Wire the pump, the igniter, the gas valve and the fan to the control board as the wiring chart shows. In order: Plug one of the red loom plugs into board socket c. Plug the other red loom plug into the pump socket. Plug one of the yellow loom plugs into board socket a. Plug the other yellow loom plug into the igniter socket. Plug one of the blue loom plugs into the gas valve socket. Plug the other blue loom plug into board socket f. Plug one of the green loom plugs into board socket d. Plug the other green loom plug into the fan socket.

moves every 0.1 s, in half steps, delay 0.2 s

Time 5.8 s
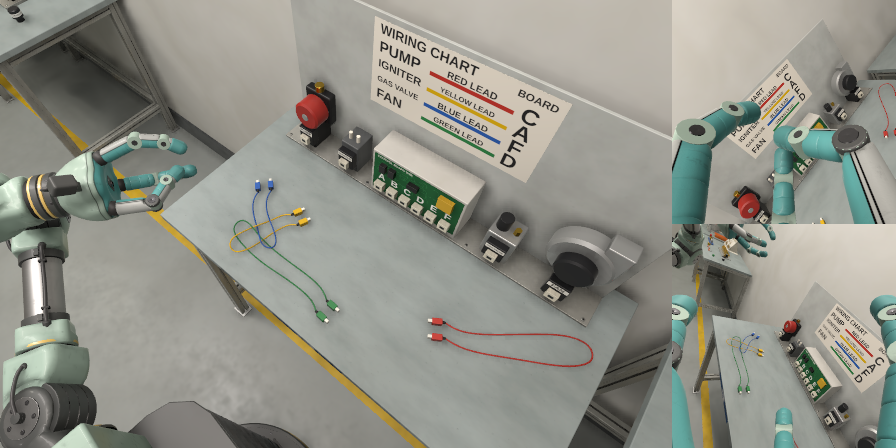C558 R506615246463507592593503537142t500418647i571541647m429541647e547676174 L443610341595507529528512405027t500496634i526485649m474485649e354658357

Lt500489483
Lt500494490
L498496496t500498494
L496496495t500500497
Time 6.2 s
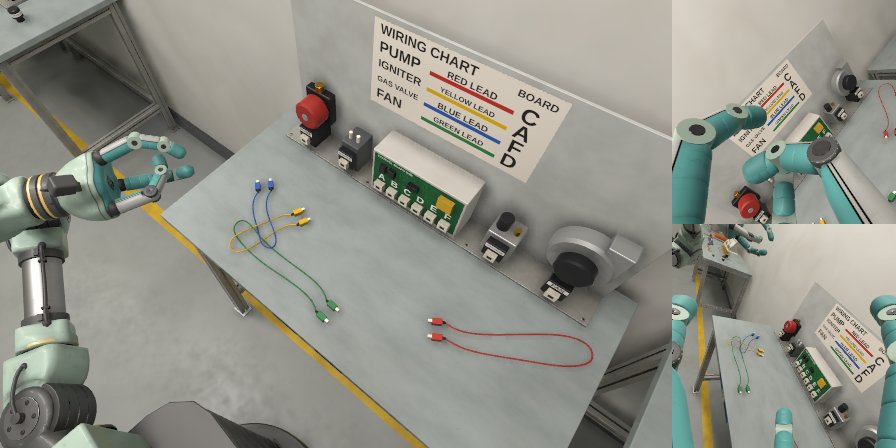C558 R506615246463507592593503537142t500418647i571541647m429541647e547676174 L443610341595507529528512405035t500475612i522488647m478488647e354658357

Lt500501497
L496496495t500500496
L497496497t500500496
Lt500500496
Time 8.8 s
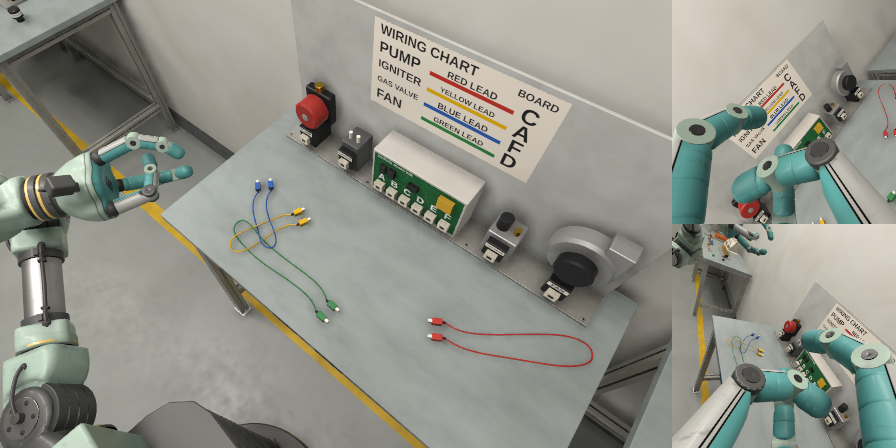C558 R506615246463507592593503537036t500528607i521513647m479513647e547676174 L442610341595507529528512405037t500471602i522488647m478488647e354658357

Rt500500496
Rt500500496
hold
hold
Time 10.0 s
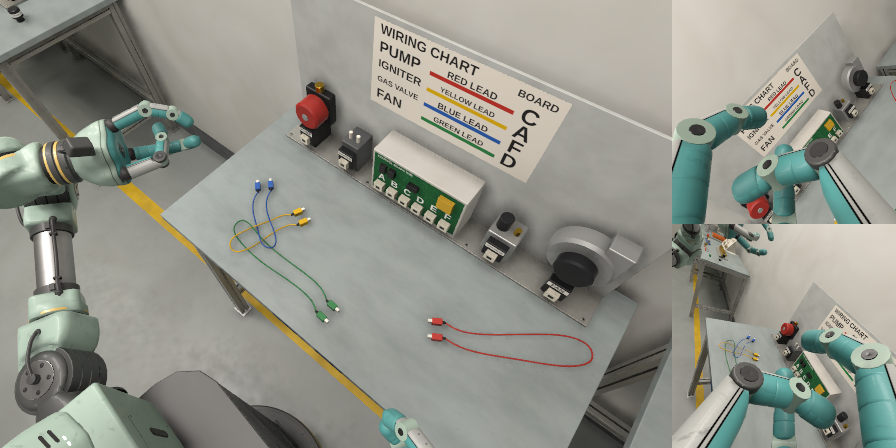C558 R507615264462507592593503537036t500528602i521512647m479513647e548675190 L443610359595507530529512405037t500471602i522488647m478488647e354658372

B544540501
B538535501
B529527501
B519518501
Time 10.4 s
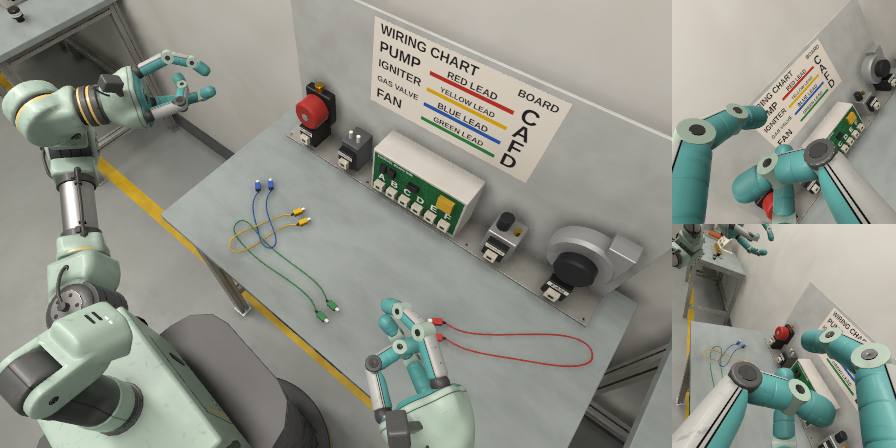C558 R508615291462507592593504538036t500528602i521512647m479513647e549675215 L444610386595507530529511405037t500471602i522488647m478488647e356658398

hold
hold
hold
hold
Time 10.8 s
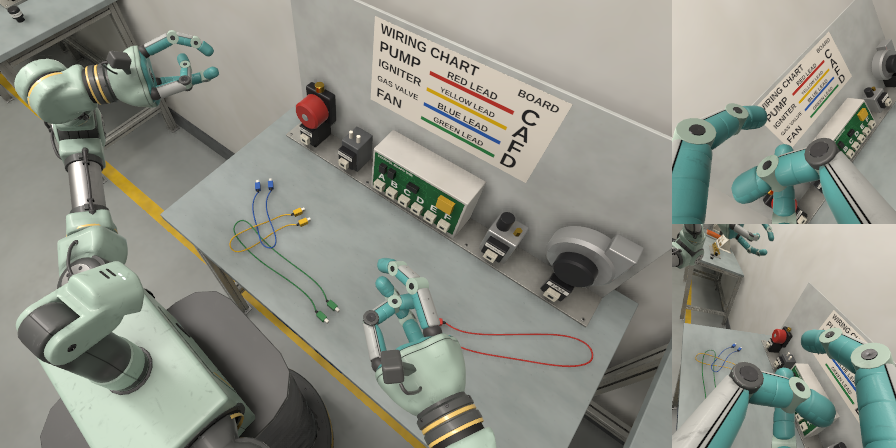C558 R508615300462507592592503538036t500528602i521512647m479513647e549675227 L444610395595507530529511405037t500471602i522488647m478488647e356657409

hold
hold
hold
hold
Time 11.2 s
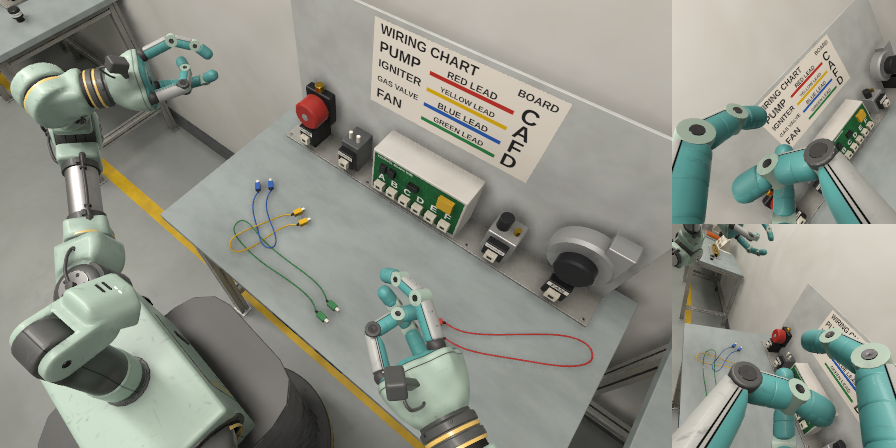C558 R509615298462507592593503538036t500528602i521512647m479513647e550675227 L444610393595507530529512405037t500471602i522488647m478488647e356658409

hold
hold
hold
hold
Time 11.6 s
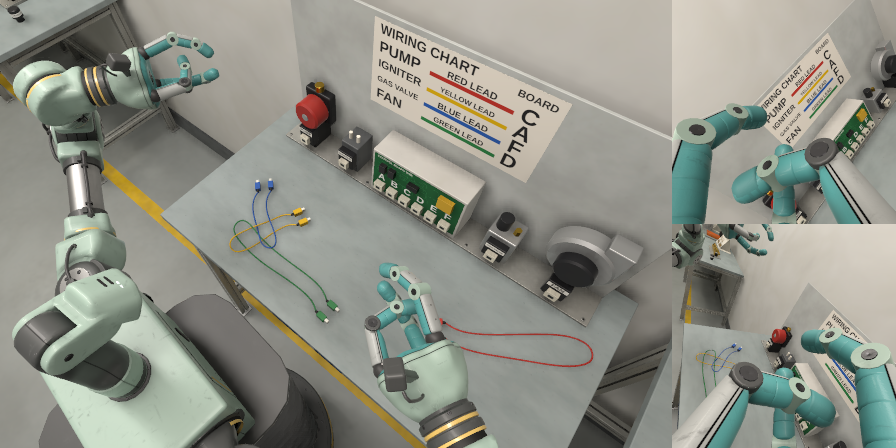C558 R508615299462507592592503538036t500528602i521512647m479513647e550675227 L444610394595507530529512405037t500471602i522488647m478488647e356658409

hold
hold
Re497498488
Re491492463
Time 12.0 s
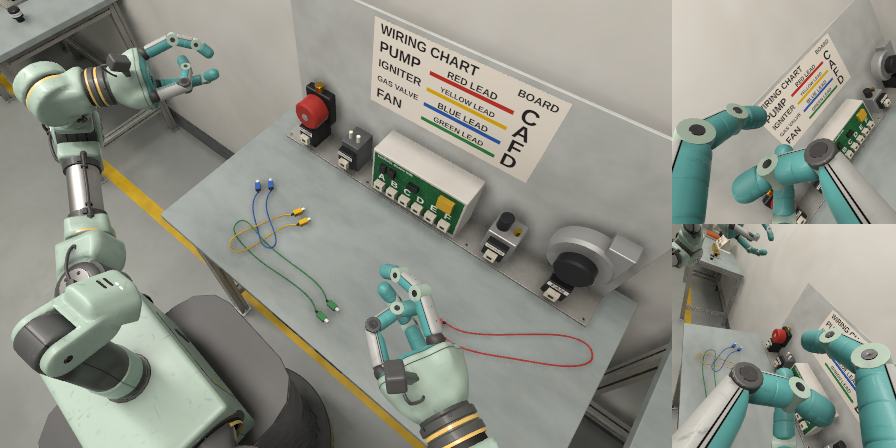C558 R509615299462507592593503538036t500528602i521512647m479513647e550675227 L444610394595507530529512405037t500471602i522488647m478488647e356658409

Re487486441
Re479480427 Le503502501
Re474476426
Re475478433
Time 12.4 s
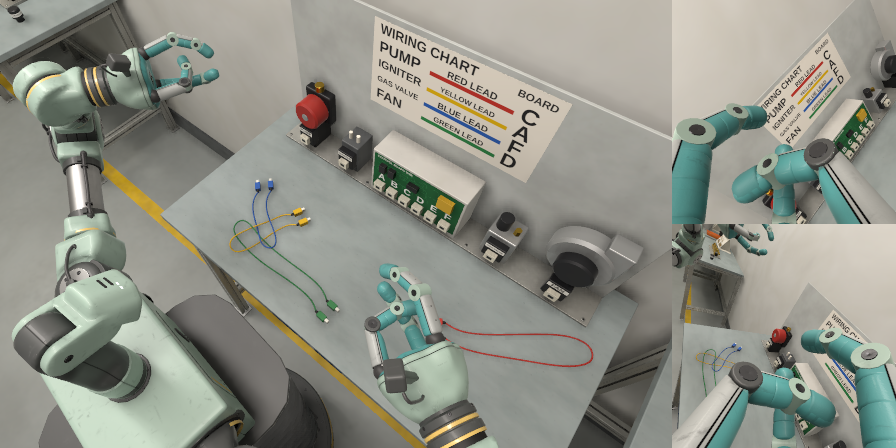C558 R508615299462507592592503538036t500528602i521513647m479512647e549674223 L444610394595507530529512405037t500471602i522488647m478488647e356658409

R496498510504498500500e483484459 L513498523513496495500
R491500525511494500500 L535500555529492486500
R484496541524484501500 L567520581551494482500
R480486547538474504500 L594548587568502481500
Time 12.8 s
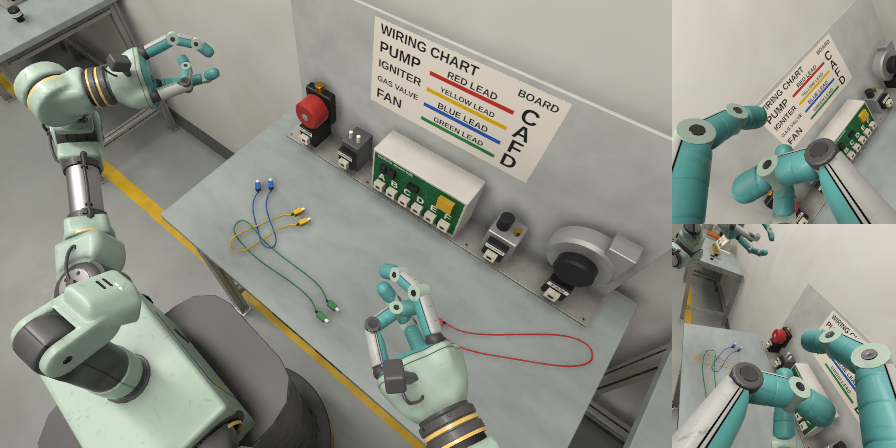C558 R508615300461506592592503539036t500528602i521512647m479512647e545671212 L446609396595504532531516406037t500471602i522488647m478488647e356659409

R478474546550468506500 L606584560574516485500
R475466540557464507500 L609614523567530490500
R476462536561464508500 L598632480553542493500
R476460531564464509500 L585638448536552494500
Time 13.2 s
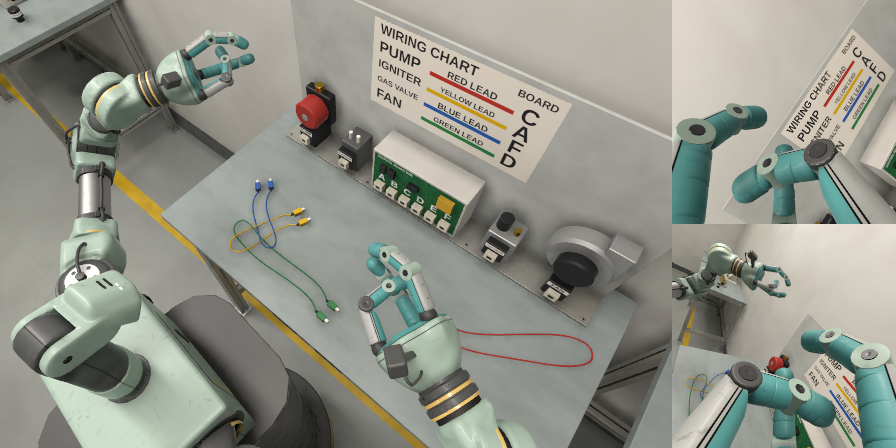C558 R505612307448485584585495552036t500528602i521513647m479512647e549680223 L461619407596486524528545415037t500471602i522488647m478488647e358676411

R479462528561466512500 L567630432519556492500
R483466526557470513500 L554616424503556492500
R485470526554470515500 L543598424491554489500e520566492
R486472525554470517500 L539584426477552486500e545590488
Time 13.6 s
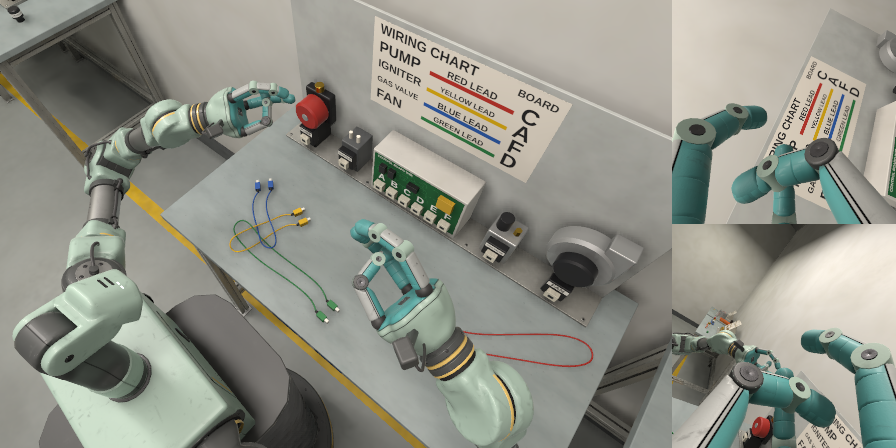C558 R501606311437461567576481562036t500528602i521513647m479512647e550691242 L473638399598482498509558419037t500471602i522488647m478488647e358687410

R486472525557466518500 L537572431462552481500
R489474526557464522500 L541556442443548478500
R492476527556462527500 L547544457429542475500
R495482526551460531500 L557532481417532477500
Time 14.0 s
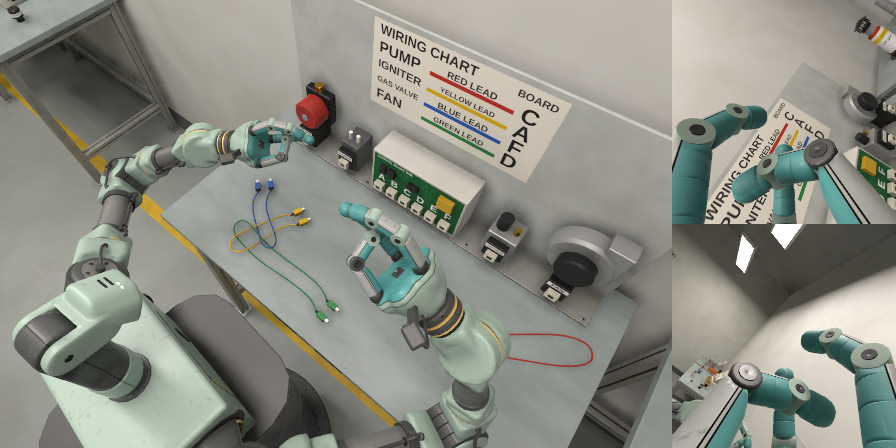C558 R499601315432437537567467567036t500528602i521513647m479512647e541705276 L480652387591470472487544411037t500471602i522488647m478488647e366706407

R499484524548460534500 L568530503409520483500
R503490524542458539500 L582534521406510491500
R509496527533456545500 L594544531404500498500e558498500
R512502530522454549500 L607562536404494509500e559470517
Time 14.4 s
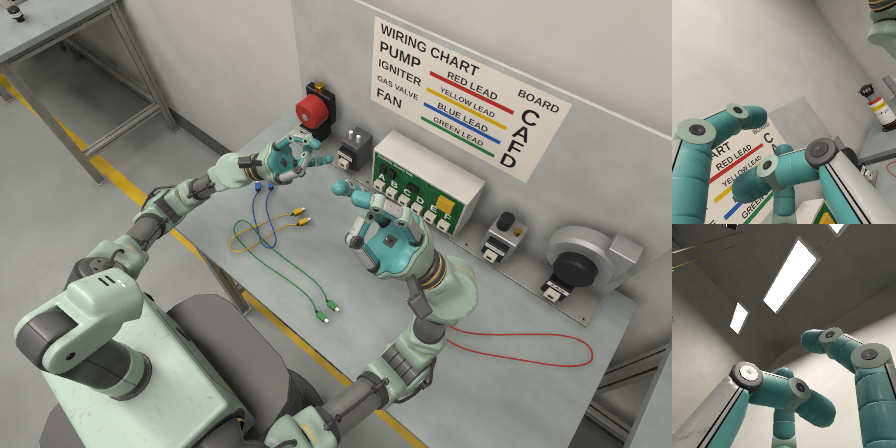C558 R499598318438422508559460570036t500528602i521513647m479512647e527711298 L488657386584451476477508403037t500471602i522488647m478488647e379723400

R518510534510452552500 L615582538406490519500e568466518
R523516536498454553500 L622606528411488530500
R527522539484456552500e406550519 L622622513416486538500
R527528539471460551500e443560488 L615632492423488544500
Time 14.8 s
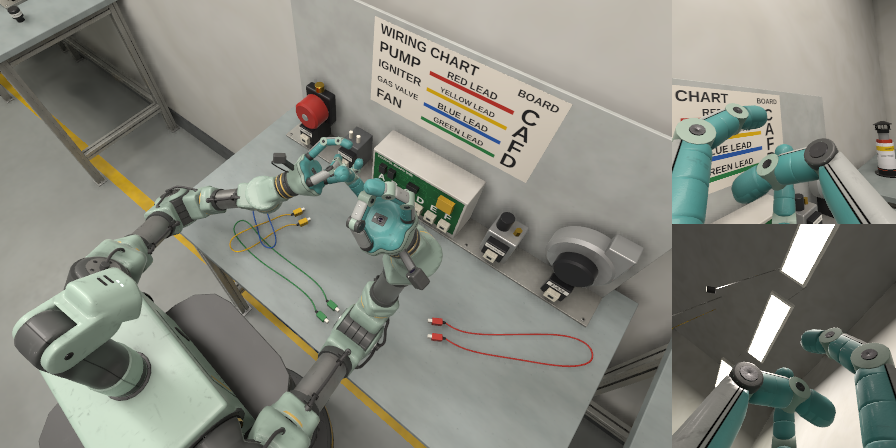C558 R503599324465408485549468581036t500528602i521513647m479512647e498717318 L507668393586450507480453414037t500471602i522488647m478488647e391722401

R527532539460464546500e477568464 L607636472429492548500
R525538540452468541500 L597640452434496550500
R523540540446472537500 L588638436437500553500
R518544540442474532500 L577636419442502554500
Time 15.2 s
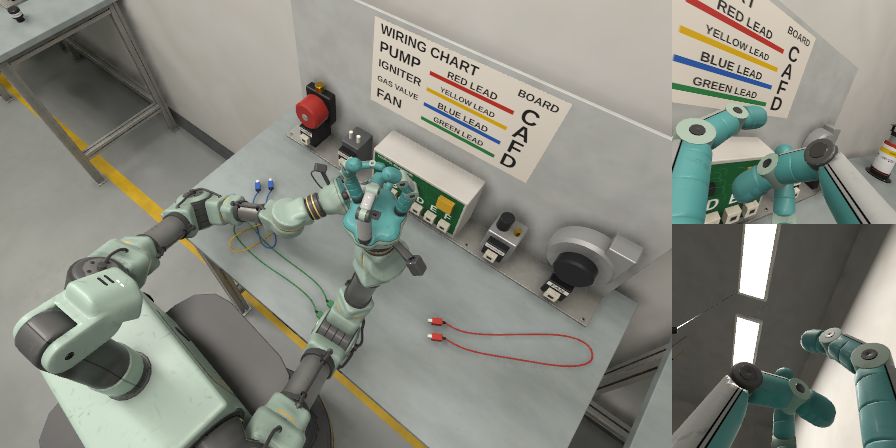C558 R507603330489401495538491592036t500528602i521513647m479513647e492724317 L522687393593474525496423436036t500471602i522488647m478488647e402722399

R516548539438476529500 L565632405446506554500
R514554535434480524500 L553628390449508555500
R512558536432482519500 L541620378453510554500
R510562535431484515500e641464363 L530612367455512553500e575506450
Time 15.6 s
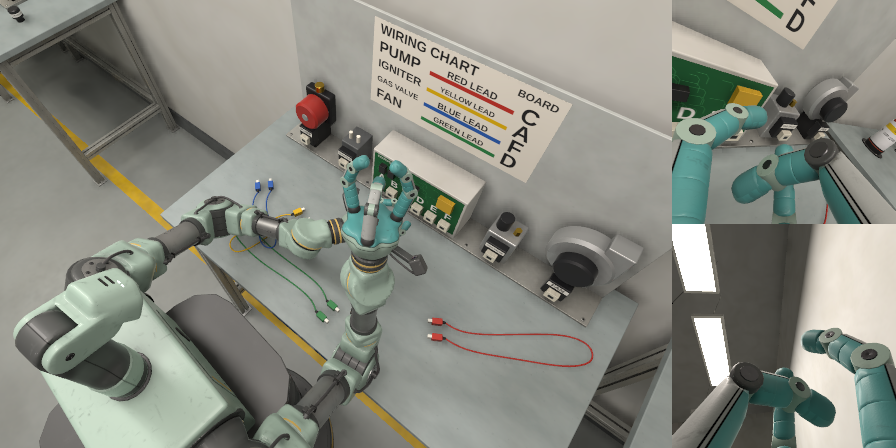C558 R511611338506404529521529593036t500528602i521513647m479513647e507733299 L536712379596513526521409465037t500471602i522488647m478488647e418723392

R507564534430484513500e627448371 L519604361456516552500e571506447
R504562531432486508500e613436379 L509594358458518551500
R502560525436486507500 L499584360461518548500
R500556522443488504500 L492572363464518545500
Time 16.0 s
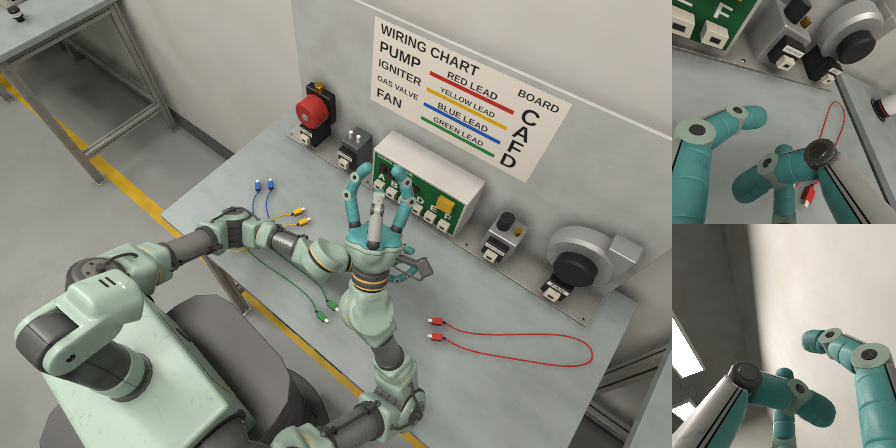C558 R512620344509419558511558581036t500528602i521513647m479513647e523729283 L540728361591540515542411482037t500471602i522488647m478488647e426724387

R500548515451490502500 L488558380471516540500
R498532512466494501500 L488538416479512528500
hold
hold
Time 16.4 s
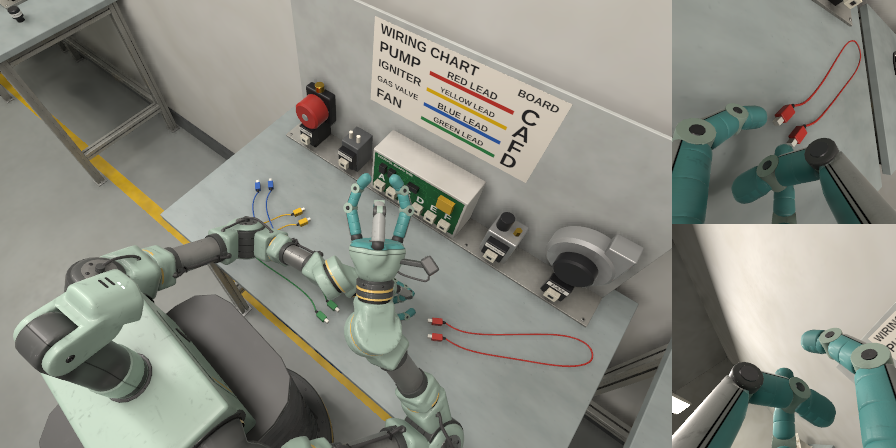C558 R513629348506439579505579561036t500528602i521513647m479513647e537719268 L539741340579561497561421493037t500471602i522488647m478488647e435724379

hold
hold
hold
hold
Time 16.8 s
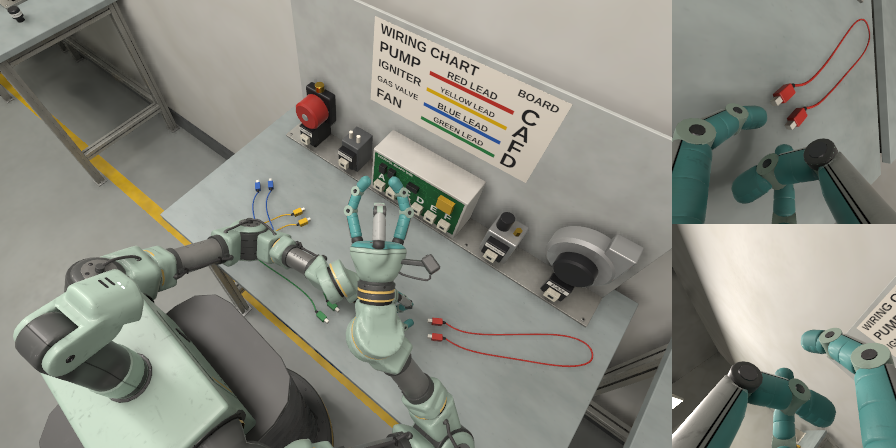C558 R513631349505444583505583556036t500528602i521513647m479513647e540714264 L538742337576564494564423495037t500471602i522488647m478488647e437724378

hold
L498496501
R494496500
hold
hold
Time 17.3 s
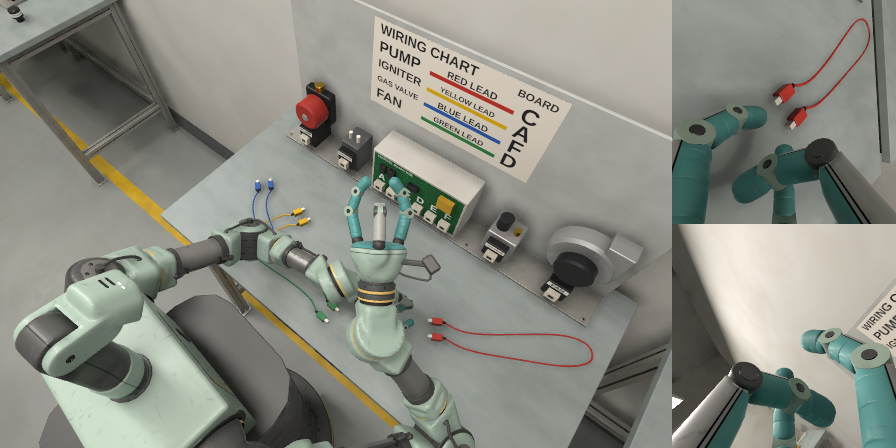C558 R513631348505444583505583556036t500528602i521513647m479513647e540714264 L538742336576564494564423495036t500471602i522488647m478488647e437724378

hold
hold
L527504498500502506500
L556512495502504514500
L583528492504508526500
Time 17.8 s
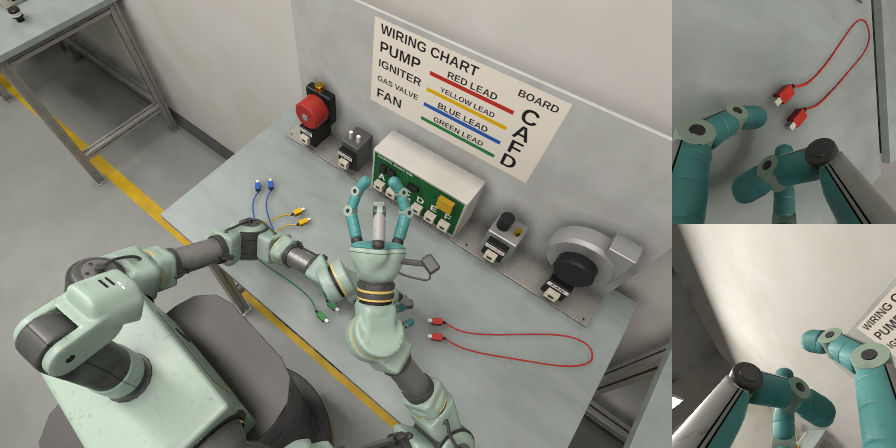C558 R513631348505444583505583556036t500528602i521513647m479513647e540714264 L539742337576564494564423495037t500471602i522488647m478488647e437724378

L589540490505510533500
L572548492503508529500
L550550495
L523536497
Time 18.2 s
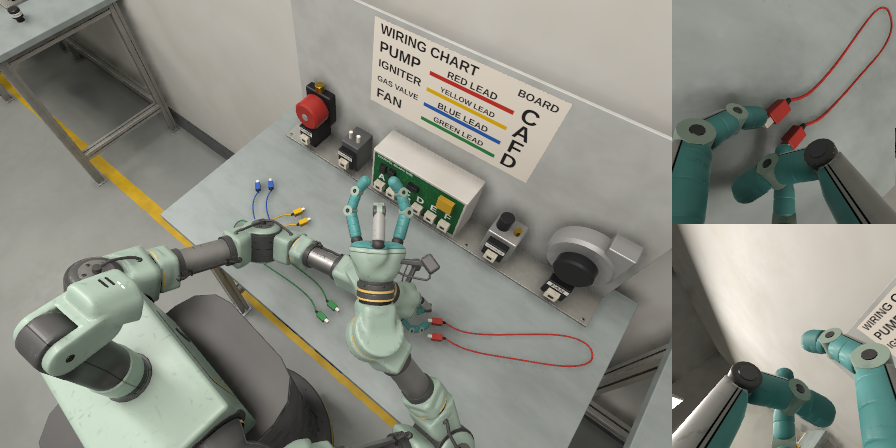C558 R513631348505444583505583556036t500528602i521513647m479513647e540714264 L552749335565575492575434490037t500471602i522488647m478488647e451714370

L508520499
hold
hold
hold
